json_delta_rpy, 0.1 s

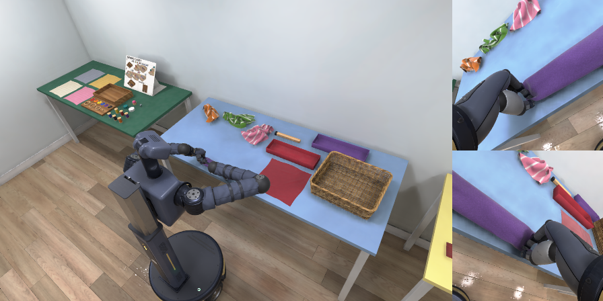R 439 -115 18, 0 0 -100, 100 -7 0, 0, tips 14 39 125, 18 51 126, 6 45 63, -10 43 56, -22 42 51. L 464 114 18, 0 0 -100, -100 6 0, 0, tips 15 -38 125, 16 -52 126, 7 -45 62, -10 -43 56, -22 -42 51. Base. Camera -409 -896 1336, 54 49 -69, 59 -80 -10

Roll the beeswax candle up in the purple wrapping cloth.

{"right": {"grip": 0.01, "thumb": {"thumb_x": -1.0, "thumb_y": -11.0, "thumb_z": 1.0}, "index": {"index_x": -2.0, "index_y": 12.0, "index_z": 2.0}, "middle": {"middle_x": 0.0, "middle_y": 0.0, "middle_z": 5.0}, "ring": {"ring_x": 0.2, "ring_y": -1.7, "ring_z": 5.4}, "little": {"little_x": 1.0, "little_y": -3.0, "little_z": 2.0}}, "left": {"thumb": {"thumb_x": -1.0, "thumb_y": 9.0, "thumb_z": 1.0}, "index": {"index_x": -2.0, "index_y": -11.0, "index_z": 2.0}, "middle": {"middle_x": 0.0, "middle_y": 1.0, "middle_z": 4.0}, "ring": {"ring_x": 0.0, "ring_y": 2.8, "ring_z": 2.0}, "little": {"little_x": -0.7, "little_y": 0.1, "little_z": 2.3}}}
